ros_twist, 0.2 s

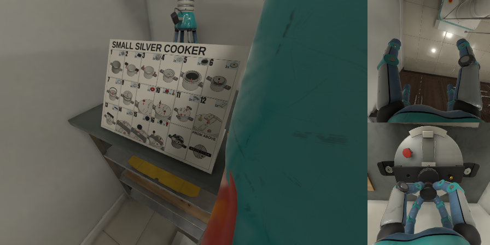R 405 -583 212, 0 1 -100, 78 -63 -1, 27, tips 0 -21 123, 20 0 123, 0 20 123, -21 0 123. L 302 298 147, 0 0 -100, -50 -87 0, 126, tips 0 73 123, 73 0 123, 0 -73 123, -73 0 123. Base. Head -60 38. Camera 119 -75 297, 39 -68 -62, -87 -50 0

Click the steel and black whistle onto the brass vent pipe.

right_twist: {linear: {x: 0.054, y: 0.005, z: 0.001}, angular: {x: -0.03, y: -0.01, z: 0.05}}
right_gripper: {position: 0.012}
right_thumb: {thumb_x: 0.000, thumb_y: 0.000, thumb_z: 0.000}
right_index: {index_x: 0.000, index_y: 0.000, index_z: 0.000}
right_middle: {middle_x: 0.000, middle_y: 0.000, middle_z: 0.000}
right_ring: {ring_x: 0.000, ring_y: 0.000, ring_z: 0.000}
left_twist: {linear: {x: 0.000, y: 0.000, z: 0.000}, angular: {x: 0.00, y: 0.00, z: 0.00}}
left_gripper: {position: 0.126}
left_thumb: {thumb_x: 0.000, thumb_y: 0.000, thumb_z: 0.000}
left_index: {index_x: 0.000, index_y: 0.000, index_z: 0.000}
left_middle: {middle_x: 0.000, middle_y: 0.000, middle_z: 0.000}
left_ring: {ring_x: 0.000, ring_y: 0.000, ring_z: 0.000}
cmd_vel: {linear: {x: 0.000, y: 0.000}, angular: {z: 0.00}}
head: {pan: 0.00, tilt: 0.00}
